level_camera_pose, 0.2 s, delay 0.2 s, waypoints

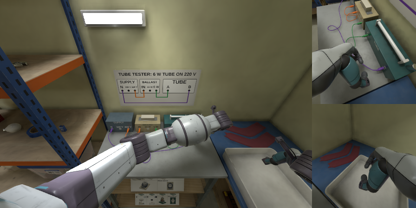R 564 555 318, -11 91 41, 96 0 27, 14, tips 24 34 133, 26 83 135, 9 54 92. L 314 634 550, 41 82 39, 90 -42 -6, 20, tips 24 -30 133, 25 -87 135, 9 -54 93. Base. Head 17 35. Camera 735, 0 57 82, 100 0 0
R641639329489591541596500527014t500500500i500500500m500500500 L578658388541582539590458494020t500500500i500500500m500500500 B500500500 E500500

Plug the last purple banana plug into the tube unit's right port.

R641639330489591541596500527014t500499500i500501500 L570654375548581533588456482030t500507502i499493501
